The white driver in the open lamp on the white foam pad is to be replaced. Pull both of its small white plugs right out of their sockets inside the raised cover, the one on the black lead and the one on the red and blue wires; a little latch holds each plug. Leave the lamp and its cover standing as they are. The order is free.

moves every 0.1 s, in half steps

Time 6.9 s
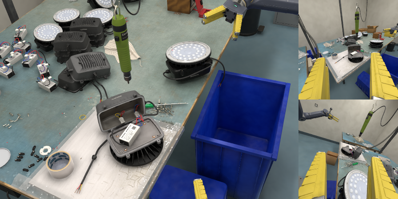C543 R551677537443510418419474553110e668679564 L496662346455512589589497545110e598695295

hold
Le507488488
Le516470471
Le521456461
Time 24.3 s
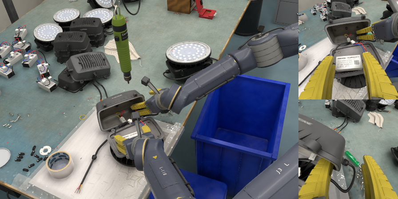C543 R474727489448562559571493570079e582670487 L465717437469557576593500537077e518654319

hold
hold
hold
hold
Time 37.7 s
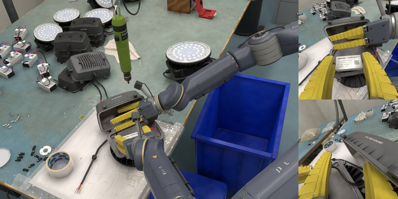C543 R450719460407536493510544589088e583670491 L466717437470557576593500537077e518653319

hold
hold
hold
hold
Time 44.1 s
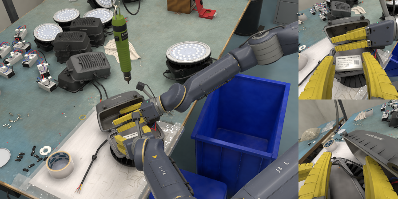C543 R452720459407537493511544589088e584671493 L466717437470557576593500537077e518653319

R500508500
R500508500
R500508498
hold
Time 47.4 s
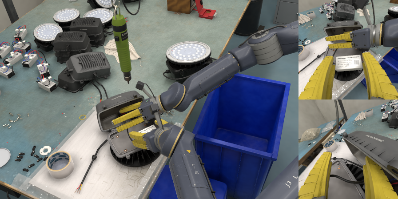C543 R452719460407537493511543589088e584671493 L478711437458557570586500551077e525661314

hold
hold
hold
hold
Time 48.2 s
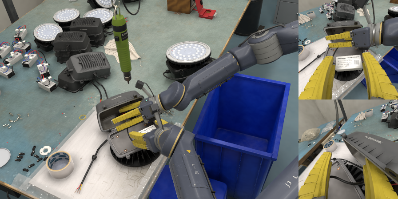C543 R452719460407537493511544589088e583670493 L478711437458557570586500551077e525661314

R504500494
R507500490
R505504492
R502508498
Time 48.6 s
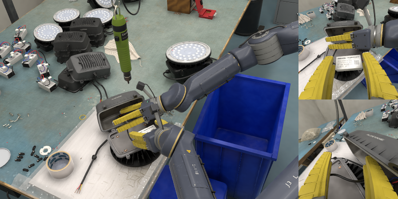C543 R453719459407537493511544589088e584671493 L478711437458557570586500551077e525661314

R500508500
R500506502
hold
hold
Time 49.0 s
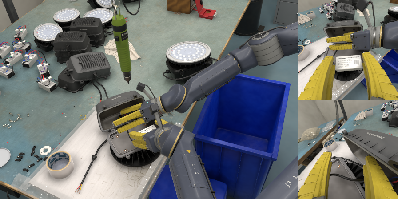C543 R453720459407537493511544589088e584672492 L478711437458557570586500551077e525661314

hold
hold
hold
hold
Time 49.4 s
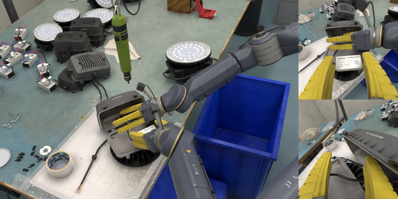C543 R453720459407537493511543589088e584672492 L478711437458557570586500551077e525661314

hold
hold
hold
R500494500 L500498500500502500500
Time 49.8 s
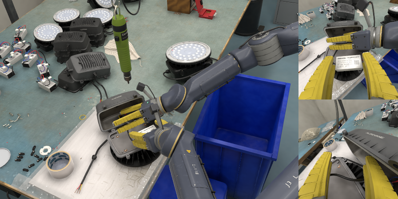C543 R453720459407537493511544589088e584672492 L478711437458557570586500551077e525661314

R502490498 L500498498500506500500
R504490494 L500500496500506500500
R505496492e499494508 L500500496500506500500
R502500496
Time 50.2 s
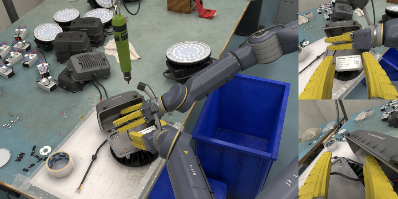C543 R453719458407537493511543589088e584671494 L478711436461557572588500547077e524659313

R500502500
R500506500 L498502502
R500506500 L496504504
R498504504 L494504504
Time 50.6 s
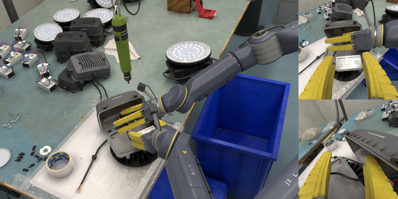C543 R453720458407537493511544589088e584671494 L478711437461557572588500547077e524659313

R498502506 L494504502500502500500
R496502506 L494506502
R496504506 L494504502
R495504508 L494504504
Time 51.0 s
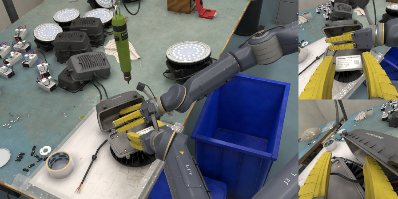C543 R453720459407537493511543589088e584671493 L476712437462557573589500546077e524659314

R495504508 L494504504
hold
hold
hold
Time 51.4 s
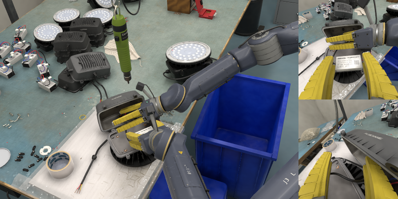C543 R452721460407537493511544589088e583671492 L476713438462557572589500546077e523659315

L496502498500508500500
L490502497500514500500
L486502497500518500500
L488500497500516500500
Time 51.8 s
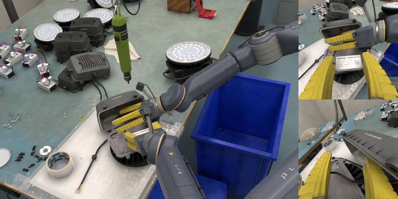C543 R452721460407537494511543589088e583671492 L474713437469557576593500537077e521655315

R500496500 L490498495
R500492500
R500490500
R500490500
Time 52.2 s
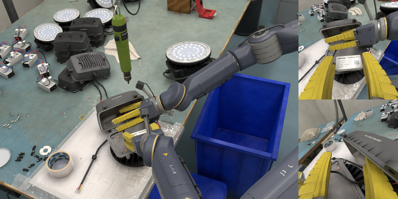C543 R452719460407537493511544589088e583670493 L473713437471557576593500536077e520652315

hold
hold
hold
hold
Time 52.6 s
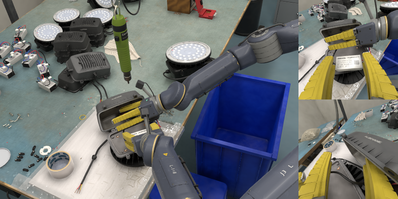C543 R452719460407537493511544589088e583670494 L473713437471557576593500536077e520652315

R509498493
R515498485
R515498487
R506500494
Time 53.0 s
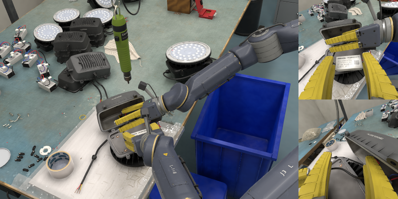C543 R454718458407537494511543589088e584671496 L473713437471557576593500536077e520652315

R500504500
R498506502
R498506504
R498506506
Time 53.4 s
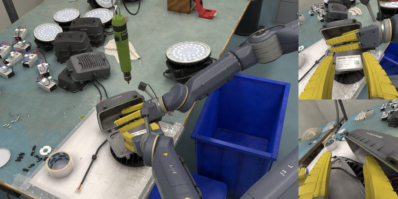C543 R454719458407537493511544589088e584671495 L473713437471557576593500536077e520652315

R498506506
R498504504
R498504504
R498504506
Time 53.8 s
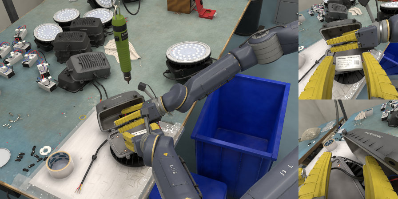C543 R454720459407537493511544589088e584672494 L473713437471557576593500536077e520652315

hold
hold
hold
hold
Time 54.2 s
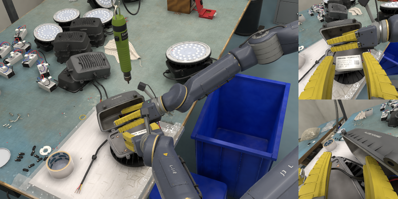C543 R453721460407537493511543589088e584671494 L473713437471557576593500536077e520652315

R498500502
R498500504
R498500504
R498500504
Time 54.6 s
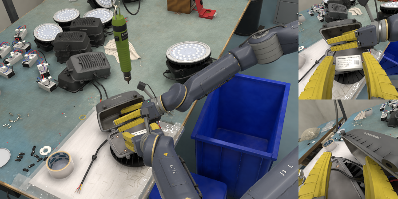C543 R453721460407537493511543589088e584671494 L473713437471557576593500536077e520652315

hold
R498500502
hold
R500500500
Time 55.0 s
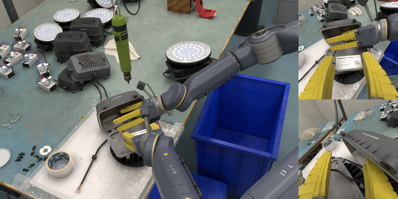C543 R453721461407537493511544589088e584671494 L473713437471557576593500536077e520652315

hold
hold
R500504500
R500506500
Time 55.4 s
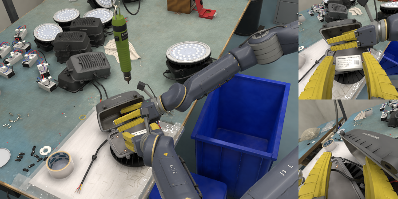C543 R453721461407537493511543589088e584671494 L473713437471557576593500536077e520652315

R500508500
R500512500
R498514500 L500500500
R498516498
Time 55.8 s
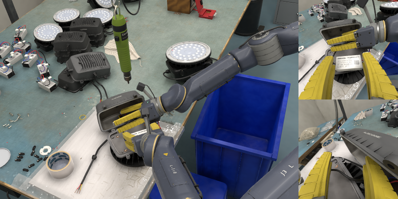C543 R452721460407537494511542590088e584671492 L473713437471557576593500536077e520652315

R498518500
R498520500
hold
hold
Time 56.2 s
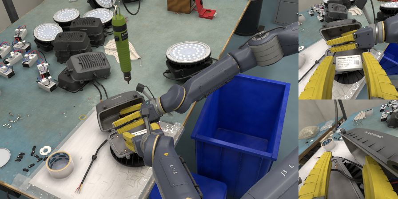C543 R452722460407537495511540591087e583671491 L473713437471557576593500536077e520652315

hold
hold
hold
hold
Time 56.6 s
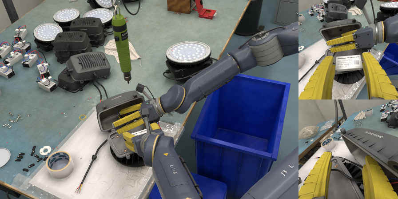C543 R452722460407537495511540591087e583671491 L473713437471557576593500536077e520652315

hold
L512502497500494500500
R504516502 L526502494500488500500
L539504492500482500500
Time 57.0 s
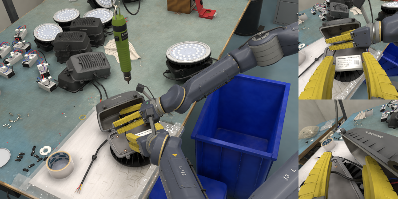C543 R452722460407537494511540591087e583671491 L477713436466558574591500541077e522655314

L541504493500478500500
L539504492502478500500
L533502492502482500500e529538490
L527502492500486500500
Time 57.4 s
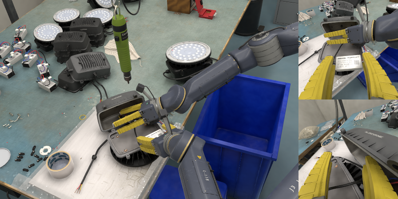C543 R452722460407537494510540591087e583671491 L485714435456557570585500553077e528663311

L519502489500490500500
L515502487500490500500
L517502485498490500500
L517502485498488500500
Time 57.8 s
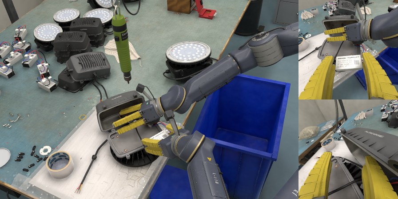C543 R452722460407537494510541591087e583671491 L489714433452557567581500558077e531666309

R504516504 L517504485498488500500
L517502487498490500500
L517502491498492500500
L509502493
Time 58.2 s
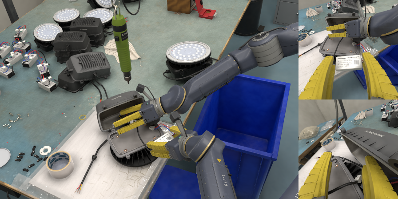C543 R452722460407537494510541591087e583671491 L492715430448557563577500564077e534668308

hold
hold
hold
hold
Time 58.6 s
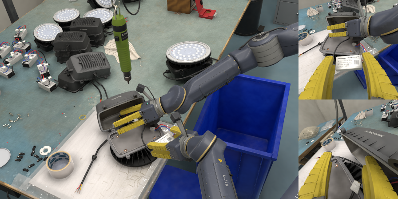C543 R452722460407537494511541591087e584672491 L492715430448557563577500564077e534668308

hold
hold
L498502502
hold
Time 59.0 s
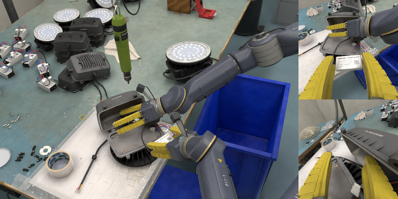C543 R452722460407537494511541591087e584672491 L492715430448557563577500564077e534668308

hold
hold
hold
hold
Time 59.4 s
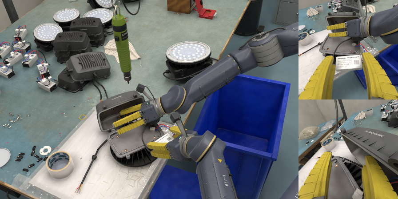C543 R452722460407537494511541591087e584672491 L492715430448557563577500564077e534668308

L500500500
hold
hold
hold
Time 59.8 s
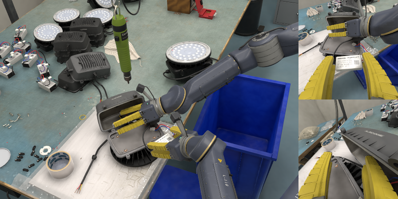C543 R452722460407537494511541591087e584672491 L492715430448557563577500564077e534668308

hold
hold
R502508504
R502502502
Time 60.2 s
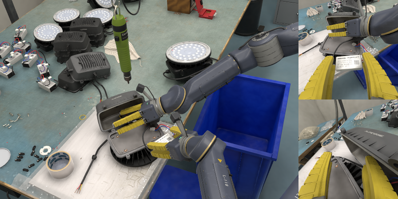C543 R452722460407537494511541590088e583671491 L492715430448557563577500564077e534668308

R502496502
R500492502
R500488502
R502484498
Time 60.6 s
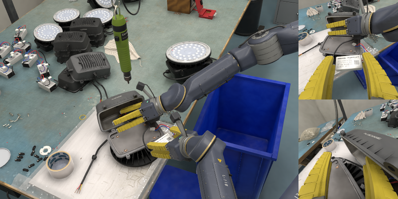C543 R452720460407537494511543590088e584671493 L492715430448557563577500564077e534668308

R512480497504502502500
R524474496510504503500
R541472489518504501500 L505500492
R555468480522502497500 L507500486
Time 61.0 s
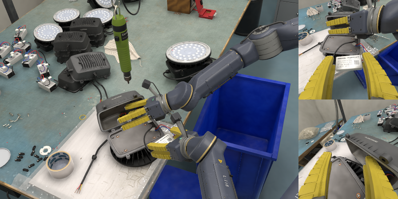C543 R459715458407537499513535593088e586671500 L492715429448557563577500564077e534668308

R572468471522492495500 L509500483
R582468475521484489500 L509500485
R580464501519488481500 L507500490
R573458525520496473500
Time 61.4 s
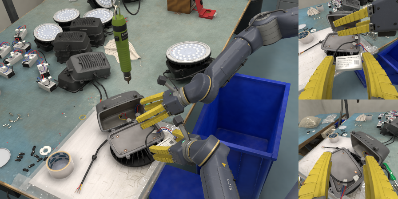C543 R476707456411546499509519598088e589666515 L494715426448557563577500564077e535665305

R568456538522500469500e494418560
R564458538522502469500e491416548
R556466534520504473500
R544472527515502479500
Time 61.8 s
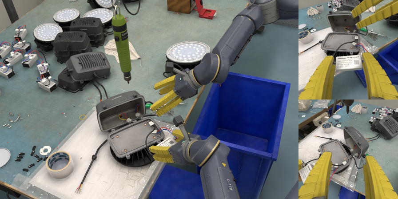C543 R489699464421561508512503599088e588651525 L494715426448557563577500564077e535665305

R525484516509502487500
R508494507
hold
R500498500
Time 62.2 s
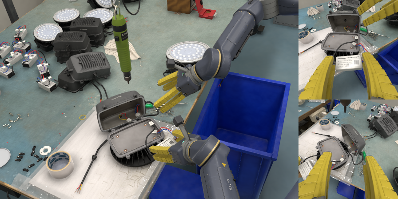C543 R491697465424564510513500599088e588647527 L494715426448557563577500564077e535665305

hold
hold
L500500498
hold
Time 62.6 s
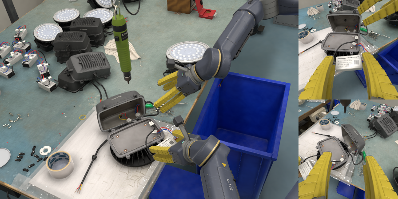C543 R491697465424564510513500599088e588647527 L494715426448557563577500564077e535665305

hold
hold
hold
hold
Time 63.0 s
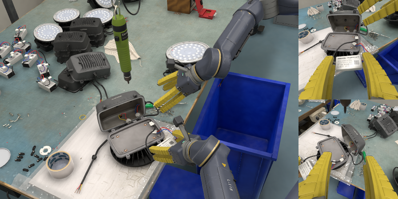C543 R491697465424564510513500599088e588647527 L494715426448557563577500564077e535665305

hold
hold
L481498509
L459498519500498500500
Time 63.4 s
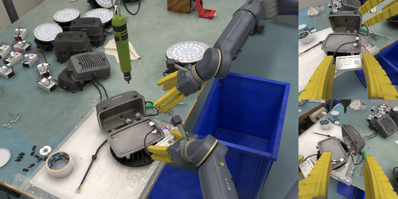C543 R491697465424564510513500599088e588647527 L492715427448557563577500564077e535665305

L442500528500496500500
L436498532500496500500
L434498536500496500500
L436500536500496500500e479526545
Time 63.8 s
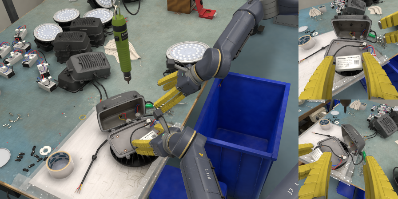C543 R491697465424564510513500599088e588647527 L477715435446558561575500566077e529669314

L444500532500496500500
L454500527
L465504522
L475506518500498500500
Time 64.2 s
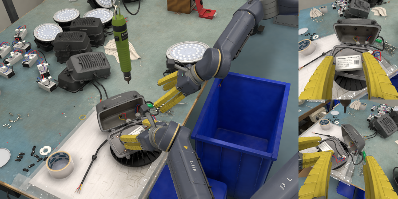C543 R491697465424564510513500599088e588647527 L468716440445558561574500567077e526673322

L487504509
L496502504
hold
hold
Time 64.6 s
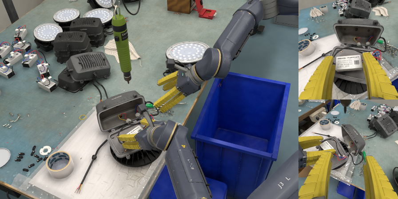C543 R491697465424564510513500599088e588647527 L467716441445558560574500568077e525674324

hold
hold
hold
hold
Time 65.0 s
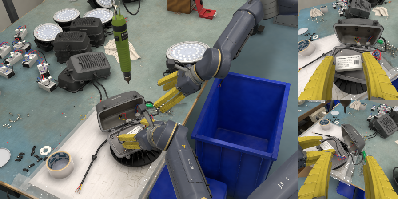C543 R491697465424564510513500599088e588647527 L467716441445558560574500568077e525674324

hold
L500506500
L500510500
L500512500
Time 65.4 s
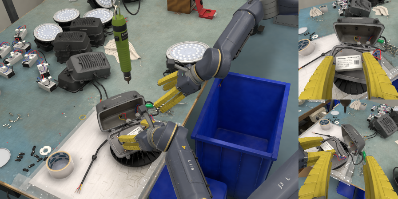C543 R491697465424564510513500599088e588647527 L467718441445558560574500568077e526674324

L500510500500500502523
hold
hold
hold
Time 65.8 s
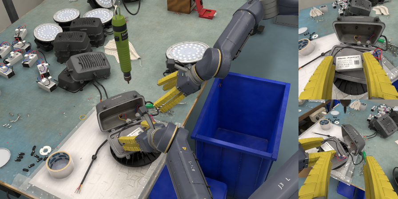C543 R491697465424564510513500599088e588647527 L467719441444557560574501568083e526675324

hold
hold
hold
hold
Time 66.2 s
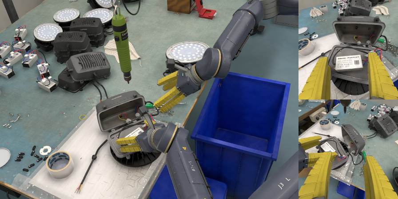C543 R491697465424564510513500599088e588647527 L467719441444557560574501568101e526675324

hold
hold
R502500500 L502498498
R514494501 L511488489
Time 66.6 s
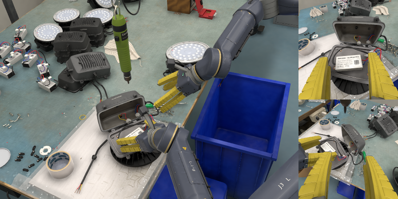C543 R492697465424564510513500599088e588647527 L467718441444557560574501568101e526675324

R526486504 L520474477
R532482504 L528458468
R534482506 L534446464
R534482504 L537434462
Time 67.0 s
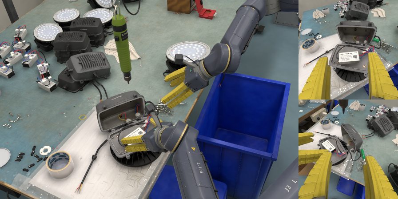C543 R498694466424564510513500599088e590645531 L473710435444557560574501568101e527668316

R534484504 L535430462
R534484504 L530434466
R532484504 L526444472
R518490501 L515468483
